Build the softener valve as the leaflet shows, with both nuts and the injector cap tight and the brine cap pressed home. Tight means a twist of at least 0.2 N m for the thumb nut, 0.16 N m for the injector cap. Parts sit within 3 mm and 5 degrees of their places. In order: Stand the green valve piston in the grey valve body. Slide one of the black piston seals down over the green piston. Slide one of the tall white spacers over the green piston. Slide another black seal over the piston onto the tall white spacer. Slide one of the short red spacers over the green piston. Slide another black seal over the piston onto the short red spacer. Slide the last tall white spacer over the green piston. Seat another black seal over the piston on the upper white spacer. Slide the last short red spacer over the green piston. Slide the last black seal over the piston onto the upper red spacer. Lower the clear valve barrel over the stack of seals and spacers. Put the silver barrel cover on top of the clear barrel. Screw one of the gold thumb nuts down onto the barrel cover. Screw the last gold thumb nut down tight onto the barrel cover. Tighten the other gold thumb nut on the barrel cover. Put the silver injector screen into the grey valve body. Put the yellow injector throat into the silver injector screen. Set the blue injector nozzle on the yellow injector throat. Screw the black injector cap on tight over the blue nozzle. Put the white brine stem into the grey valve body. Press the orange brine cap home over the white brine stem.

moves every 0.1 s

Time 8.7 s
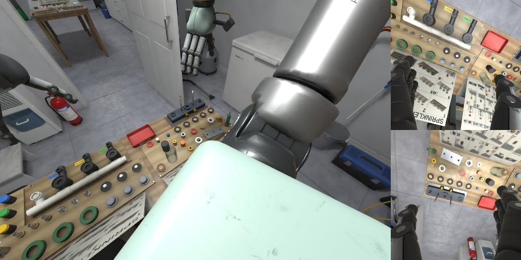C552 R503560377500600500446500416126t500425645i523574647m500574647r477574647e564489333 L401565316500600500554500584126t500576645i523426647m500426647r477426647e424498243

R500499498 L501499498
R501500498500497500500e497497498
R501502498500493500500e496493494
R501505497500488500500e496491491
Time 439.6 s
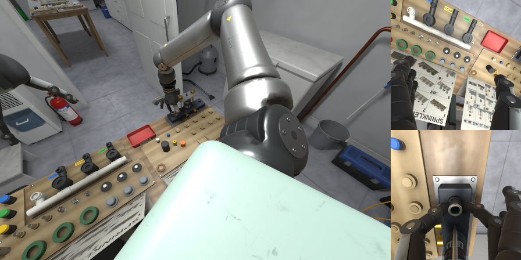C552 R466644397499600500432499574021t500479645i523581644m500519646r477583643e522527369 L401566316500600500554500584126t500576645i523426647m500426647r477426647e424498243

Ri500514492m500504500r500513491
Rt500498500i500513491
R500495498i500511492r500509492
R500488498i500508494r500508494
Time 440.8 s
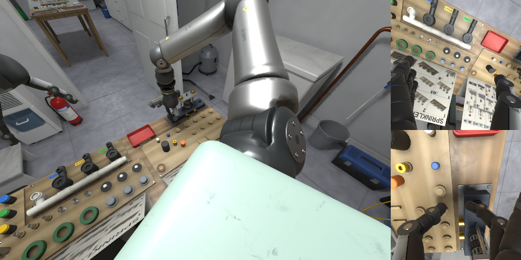C552 R468635380500600501437499577029t500475645i523600631m500523646r477603629e531522367 L401566316500600500554500584126t500576645i523426647m500426647r477426647e424498243

R505500471499503500500
R504501469500503500500
R504501468500503500500
R505501468500503500500
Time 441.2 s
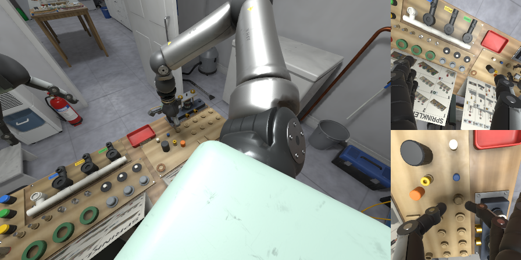C552 R470635369499600500440499580029t500475645i523601631m500523646r477603629e533522367 L401566316500600500554500584126t500576645i523426647m500426647r477426647e424498243

R505500468500503500500
R505501468500503500500
R504506473500502500500
R503514479499502500500
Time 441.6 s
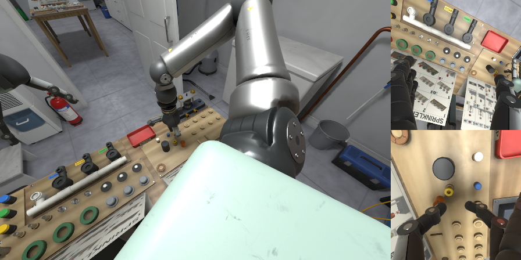C552 R472637355499600501444499583029t500475645i523601631m500523646r477603629e532522368 L401566316500600500554500584126t500576645i523426647m500426647r477426647e424498243

R502517486
R501515494
R501509498
hold
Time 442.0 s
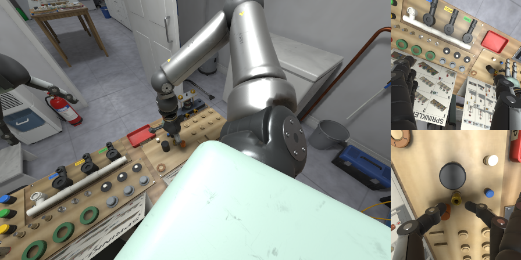C552 R473643351500600500445500583029t500475645i523601631m500523646r477603629e529525369 L401566316500600500554500584126t500576645i523426647m500426647r477426647e424498243

R501500499
hold
hold
R499501499500499500500i500502498m500499500
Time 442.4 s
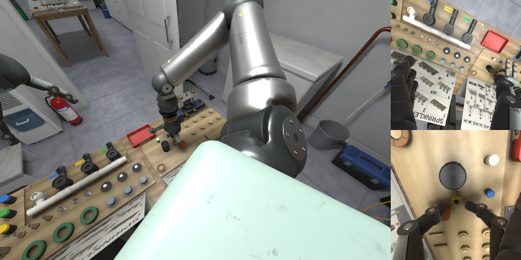C552 R473644352499600500445500583029t500475645i523601631m500523646r477603629e529525369 L401566316500600500554500584126t500576645i523426647m500426647r477426647e424498243

R499504499501498500500t500504499i500501499m500494499r500499501
R499507499501497500500t500501500i500502498m500499500r500499500
R499509499500497500500t500502500m500498500
R499508499500498500500i500504496m500501501r500501499
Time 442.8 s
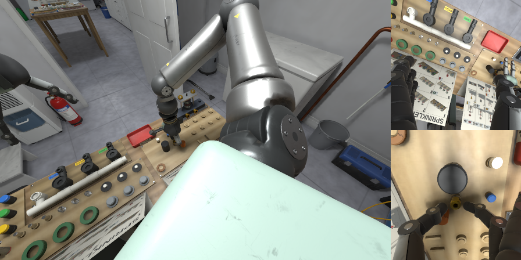C552 R472647352500600500442500581025t500477645i523600632m500520646r477601630e526526369 L401566316500600500554500584126t500576645i523426647m500426647r477426647e424498243

R500505499500498500500
Rm500501500
Ri500503498
hold
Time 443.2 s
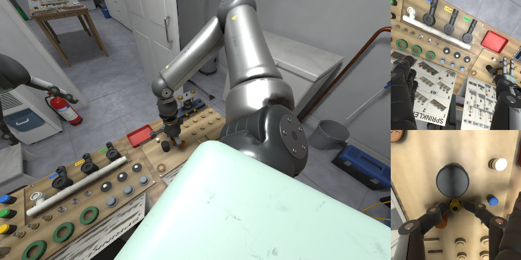C552 R472649352500600500440500580025t500477645i523600631m500521647r477603629e525527369 L401566316500600500554500584126t500576645i523426647m500426647r477426647e424498243

Ri500503497
Rt500501500i500501499m500499500
R500500498t500504500m500495500
hold
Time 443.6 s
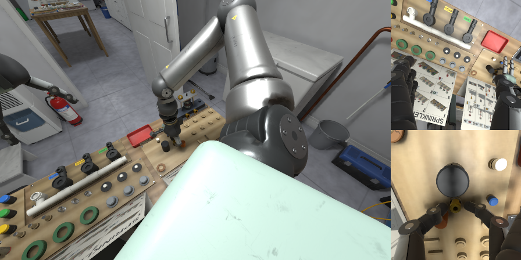C552 R472649352500600500440500580024t500478645i523603629m500520646r477603629e525527369 L401566316500600500554500584126t500576645i523426647m500426647r477426647e424498243

Rt500504500m500495500
R500499499t500504500m500495500
Rt500504500m500495500
Rt500501500m500498500
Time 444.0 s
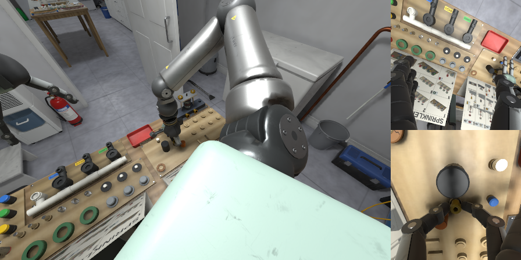C552 R472649352500600500440500580016t500482645i523602629m500516647r477603629e525527369 L401566316500600500554500584126t500576645i523426647m500426647r477426647e424498243

Rt500503498i500497502m500494497r500497503
Rt500505498i500494505m500492496r500494505
R501496499t500507498i500494505m500490496r500494505
R501493499i500494505m500491497r500494505
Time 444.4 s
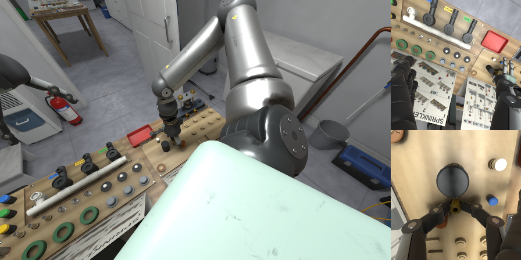C552 R472648352500600500440500580014t500482645i523597634m500514646r477598633e525527369 L401566316500600500554500584126t500576645i523426647m500426647r477426647e424498243

R501491498i500494505r500494505
R501489498i500493505r500494505
R501487499t500504499i500493504m500494498r500494504
R501488499t500503499i500497502m500495498r500499501
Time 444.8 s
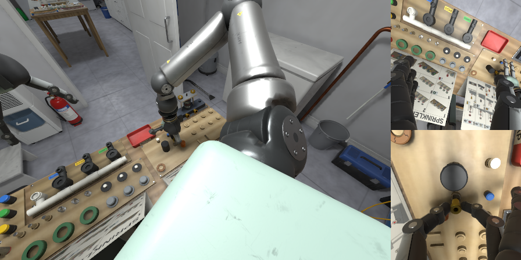C552 R472644352500600500440500580014t500483645i523590639m500515646r477592638e528525369 L401566316500600500554500584126t500576645i523426647m500426647r477426647e424498243

R500491499i500498501r500502498
R500494499r500501499
R500496499i500500499r500501499
R500498499i500501499r500499501
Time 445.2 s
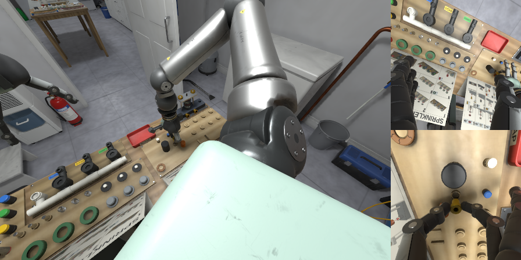C552 R472642352500600500440500580015t500483645i523588640m500515646r477592637e529524368 L401566316500600500554500584126t500576645i523426647m500426647r477426647e424498243

R500499499
hold
R500498499i500501500r500502499
R501491499e505500500
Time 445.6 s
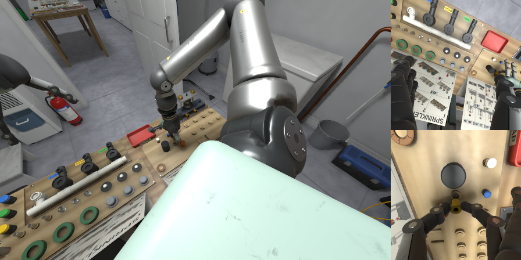C552 R472641352500600500440500580015t500483645i523590638m500515646r477592638e529524368 L401566316500600500554500584126t500576645i523426647m500426647r477426647e424498243

R501484500m500494499r500503497
R500480506
R499481515501499500500
R498488522501498499500
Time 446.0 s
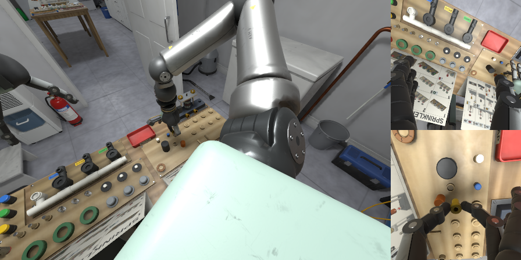C552 R472634355499600500440499580015t500483645i523590639m500515647r477591638e533522367 L401566316500600500554500584126t500576645i523426647m500426647r477426647e424498243

R496494527
R495497529501498499500
R495497528501498499500
R495496528501498499500
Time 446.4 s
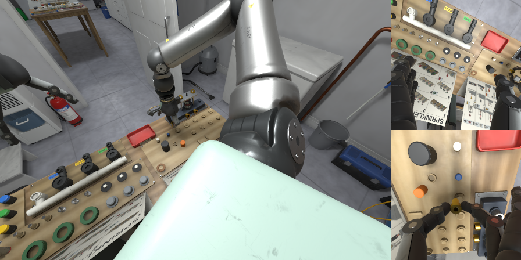C552 R470633368501600501437500578015t500483645i523590639m500515647r477591639e532521367 L401566316500600500554500584126t500576645i523426647m500426647r477426647e424498243

R496496530501498499500
R497496529501498499500
R497496529502498499500
R497497529502498499500
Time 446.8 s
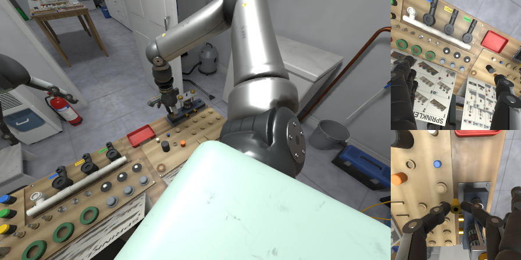C552 R468631383503600502435500576015t500483645i523590639m500515647r477591639e529520367 L401566316500600500554500584126t500576645i523426647m500426647r477426647e424498243

R497498529501498499500
R496500529501498500500
R496504526501498500500
R498507515
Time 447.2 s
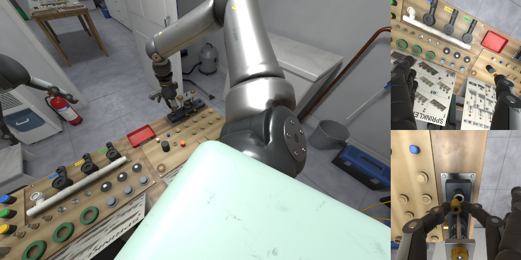C552 R466633395504600503433500574015t500483645i523590639m500515647r477591639e523520367 L401566316500600500554500584126t500576645i523426647m500426647r477426647e424498243

R499509505
R500505500501500500500
hold
hold
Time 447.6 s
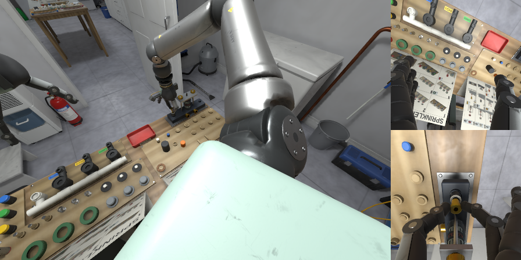C552 R466635396504600504433500574015t500483645i523590639m500515647r477591639e521522367 L401566316500600500554500584126t500576645i523426647m500426647r477426647e424498243

hold
hold
R500499498500502500500
R501499498500503500500
R501498499500505500500
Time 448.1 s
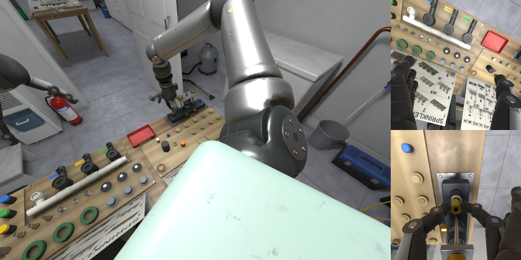C552 R466635396504600503434500575015t500483645i523590639m500515647r477591639e521522367 L401566316500600500554500584126t500576645i523426647m500426647r477426647e424498243

R501498499500506500500
R500499499500506500500
R500499498500506500500
R500498498500507500500
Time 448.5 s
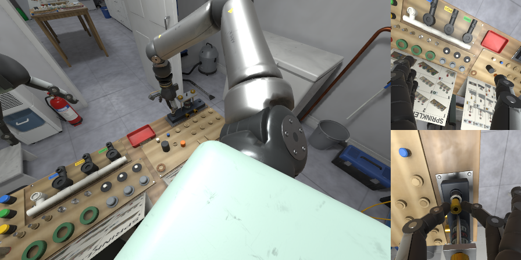C552 R466635396504600503442500581015t500483645i523590639m500515647r477591639e521522367 L401566316500600500554500584126t500576645i523426647m500426647r477426647e424498243

R500498498501507500500
R500499499501506500500
R501499499500506500500
R501499499500507500500
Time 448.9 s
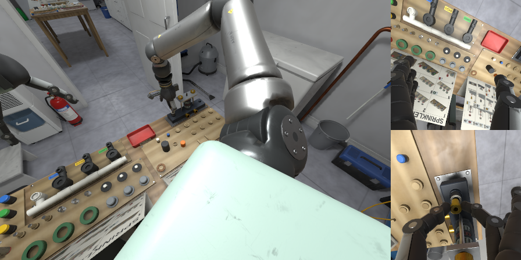C552 R466635396504600503450500587015t500483645i523590639m500515647r477591639e521523368 L401566316500600500554500584126t500576645i523426647m500426647r477426647e424498243

R501499499500507500500
R501499499500506500500
R500499499500506500500
R500498498501506500500
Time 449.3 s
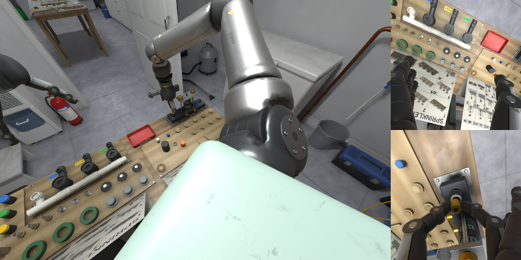C552 R466635396505600502458500591015t500483645i523590639m500515647r477591639e521524368 L401566316500600500554500584126t500576645i523426647m500426647r477426647e424498243

R500498498501507500500
R500499499500507500500
R501499499500506500500
R501498499500506500500
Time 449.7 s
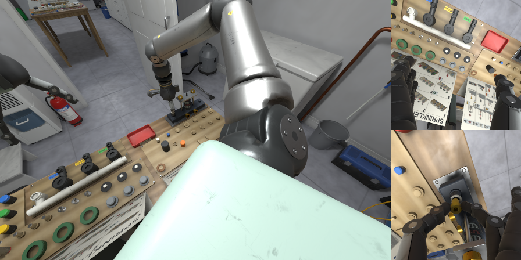C552 R466635396505600502467500594015t500483645i523590639m500515647r477591639e521524368 L401566316500600500554500584126t500576645i523426647m500426647r477426647e424498243

R501498499500507500500
R500499499500506500500
R500499498501506500500
R500498498501506500500
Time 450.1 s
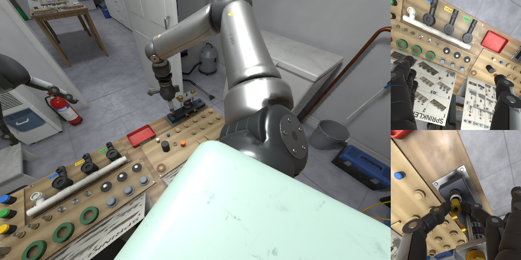C552 R466635396505600502478499597014t500483645i523590639m500515647r477591639e521525368 L401566316500600500554500584126t500576645i523426647m500426647r477426647e424498243

R500498499500507500500
R501499499500507500500
R501500498500506500500
R500499498500506500500e501511503
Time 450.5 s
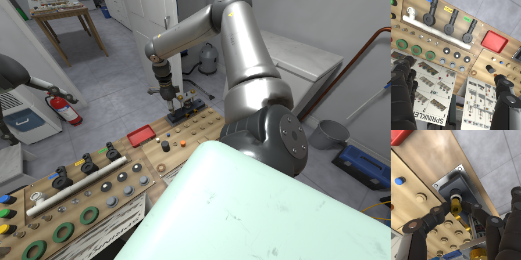C552 R466635396506600501487499599014t500483645i523590639m500515647r477591639e522525368 L401566316500600500554500584126t500576645i523426647m500426647r477426647e424498243

R500498499500506500500e505518505
R500499499500507500500e506522506
R501499499501506500500e505522506
R501499500500505500500e503518504
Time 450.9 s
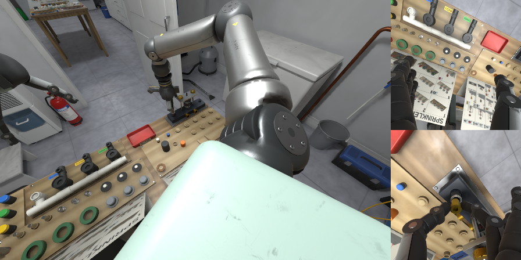C552 R466635396506600501497499600014t500483645i523590639m500515647r477591639e525534371 L401566316500600500554500584126t500576645i523426647m500426647r477426647e424498243

R501498500500504500500
R501498499e499506501
R501497500500501500500
hold
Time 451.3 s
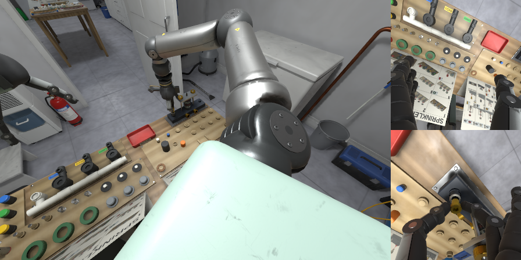C552 R466634397506600501501499600014t500483645i523590639m500515647r477591639e526537371 L401566316500600500554500584126t500576645i523426647m500426647r477426647e424498243

R501499500500501500500t500502499m500493497
R501498500
R501498500499501500500
R501498500
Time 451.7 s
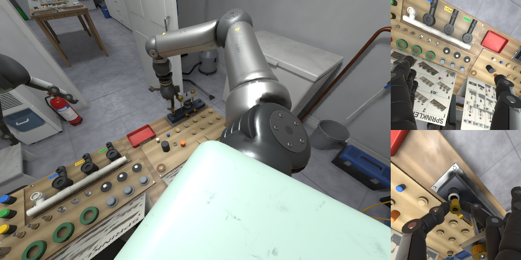C552 R466634398506600500502500600014t500482645i523590639m500514646r477591639e526537371 L401566316500600500554500584126t500576645i523426647m500426647r477426647e424498243

R501499500500501500500
R501498500500501500500t500504499m500495498
R501498500
R501498500500501500500
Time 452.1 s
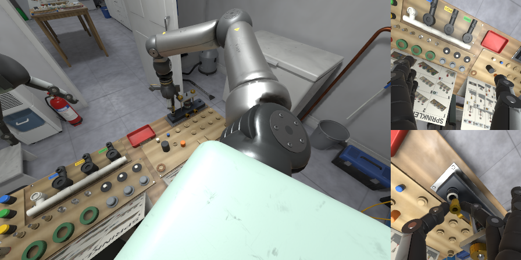C552 R467634398506600499504501600015t500482645i523590639m500514646r477591639e526537371 L401566316500600500554500584126t500576645i523426647m500426647r477426647e424498243

R501498500
R501498500499501500500
R501498500
R501498500500501500500
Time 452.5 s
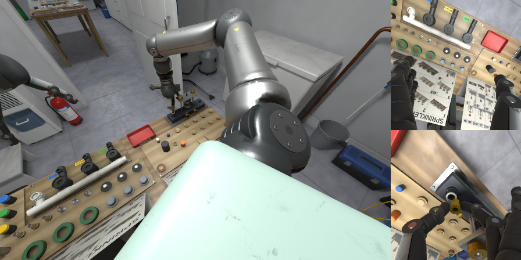C552 R467634399506600498505502600015t500482645i523590639m500514646r477591639e526537371 L401566316500600500554500584126t500576645i523426647m500426647r477426647e424498243

R501498500500502500500
hold
R501498500
R501498500500501500500
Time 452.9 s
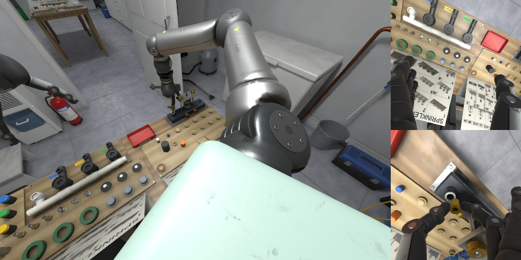C552 R467633400506600498507502600015t500482645i523590639m500514646r477591639e526537371 L401566316500600500554500584126t500576645i523426647m500426647r477426647e424498243

R501498500
R501498500499501500500
hold
R501499500500501500500
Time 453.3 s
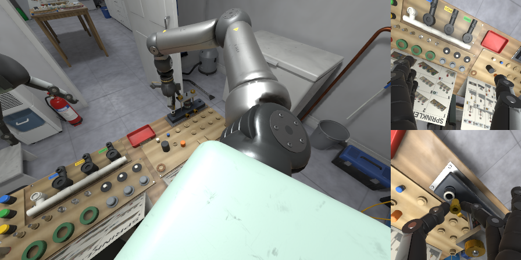C552 R467633400506600497508503600015t500482645i523590639m500514646r477591639e525536371 L401566316500600500554500584126t500576645i523426647m500426647r477426647e424498243

R502498500500501500500
R502498500500501500500
R501498500500501500500
R501498500500501500500
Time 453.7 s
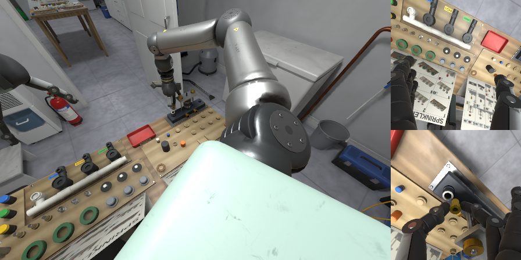C552 R468633401506600496510503599015t500482645i523590639m500514646r477591639e525536371 L401566316500600500554500584126t500576645i523426647m500426647r477426647e424498243

R501498500499501500500
hold
hold
hold
hold
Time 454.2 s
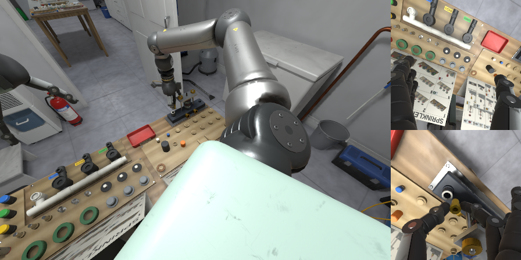C552 R468633401506600495511504599014t500482645i523590639m500514646r477591639e525537371 L401566316500600500554500584126t500576645i523426647m500426647r477426647e424498243

R501498499500501500500
R501498500
R501498500500501500500
R501498500500501500500
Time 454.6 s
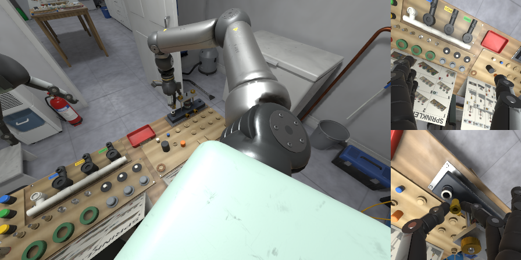C552 R468633402506600495512504599014t500482645i523590639m500514646r477591639e525536371 L401566316500600500554500584126t500576645i523426647m500426647r477426647e424498243

R501498500500502500500
R501498500
R501498500499501500500
R502498500
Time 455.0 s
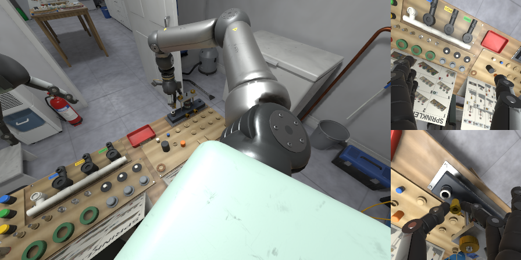C552 R468632402505600494514505599014t500482645i523590639m500514646r477591639e525536371 L401566316500600500554500584126t500576645i523426647m500426647r477426647e424498243

R501498500500501500500
R501498500
R501498500500501500500
hold
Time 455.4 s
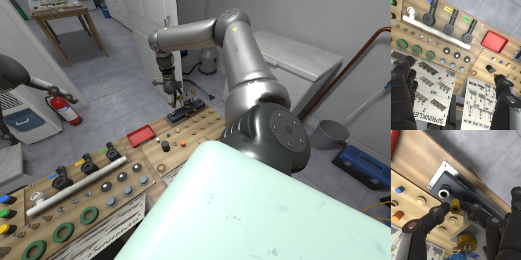C552 R469632403505600494516506599014t500482645i523590639m500514646r477591639e525536371 L401566316500600500554500584126t500576645i523426647m500426647r477426647e424498243

R501498499499501500500
R501497500
R501498501500502500500
R501498500
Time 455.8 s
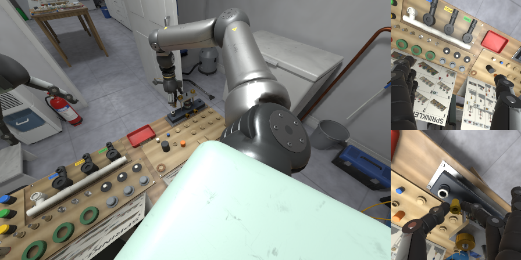C552 R469632404505600492518506598014t500482645i523590639m500514646r477591639e524536371 L401566316500600500554500584126t500576645i523426647m500426647r477426647e424498243

hold
hold
Rm500496499
hold
hold
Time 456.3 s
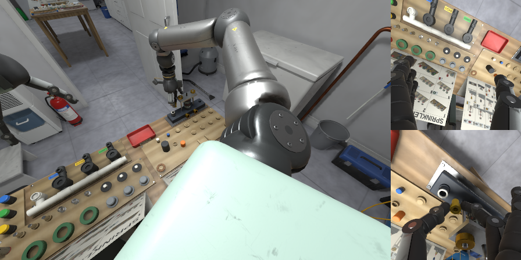C552 R469632404505600493518506598015t500482645i523590639m500515647r477591639e524536371 L401566316500600500554500584126t500576645i523426647m500426647r477426647e424498243

R499499497500495500500e493495499
R497499495500491500500
R494499494500487500500e488489497
R494499493500485500500e487487496
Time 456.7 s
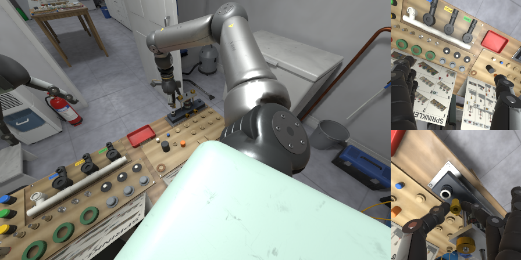C552 R467632402506600493502507600015t500482645i523590639m500515647r477591639e522533371 L401566316500600500554500584126t500576645i523426647m500426647r477426647e424498243

R496498493501484500500e490487496
R498499493501483501500e494489497
R499500494502483502500
R500500494502484502500
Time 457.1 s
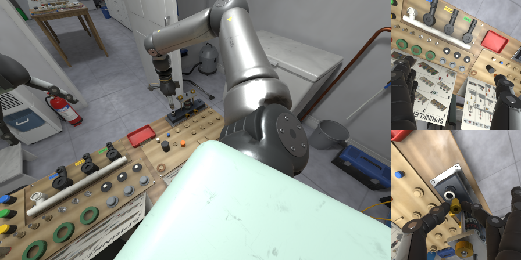C552 R466632400506600497477504597015t500482645i523590639m500515647r477591639e521528369 L401566316500600500554500584126t500576645i523426647m500426647r477426647e424498243

R500499494502484501500
R499499494502484501500
R500499494502484501500
R501499494502483502500
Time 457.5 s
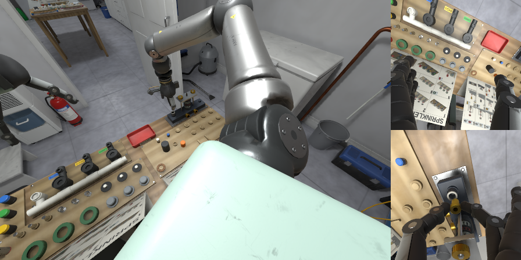C552 R466632398505600501454501589015t500482645i523590639m500515647r477591639e523527369 L401566316500600500554500584126t500576645i523426647m500426647r477426647e424498243

R501500494503483502500
R501501494502484501500
R501501495502487501500m500495498
R500502495502490501500
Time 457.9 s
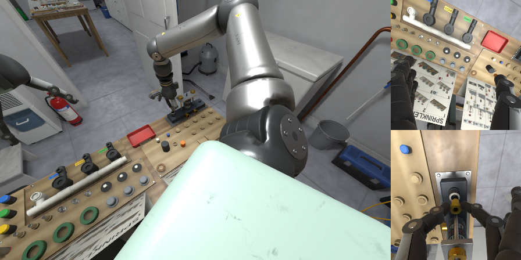C552 R466633397502600505435497576015t500482645i523590639m500515647r477591639e526526369 L401566316500600500554500584126t500576645i523426647m500426647r477426647e424498243

R500504496501494501500
R500504498
hold
hold
hold
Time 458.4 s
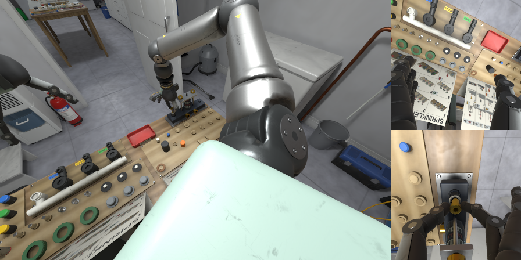C552 R466635396501600505433497574015t500482645i523590639m500515647r477591639e526527369 L401566316500600500554500584126t500576645i523426647m500426647r477426647e424498243

R501500498
hold
R501501498
R500502498
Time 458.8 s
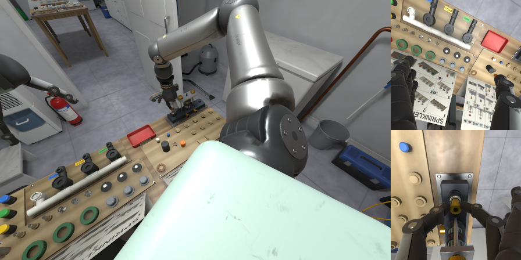C552 R466636396501600505433497574015t500482645i523590639m500515647r477591639e526527369 L401566316500600500554500584126t500576645i523426647m500426647r477426647e424498243

R500502498
R500501499
R500501499
R501502498
